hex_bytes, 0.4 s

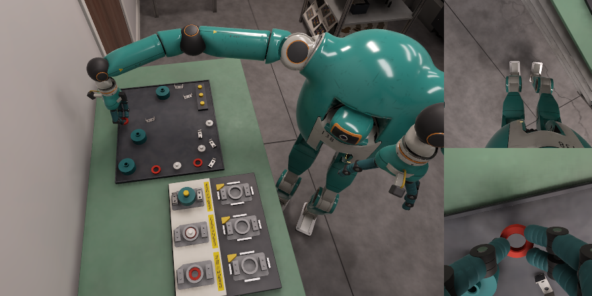R -366 853 666, 1 100 0, 2 0 100, 13, tips 0 -16 145, 12 14 147, -12 15 146. L 356 609 279, 0 100 0, -87 0 49, 126, tips 0 75 145, 12 -74 147, -12 -74 147. Base. Camera 916, 0 85 53, 100 -1 0

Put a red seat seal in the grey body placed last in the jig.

7FD8027D6800800800FFF800800800800800800800800800800800800800800800000800800800800800800800800800800800800
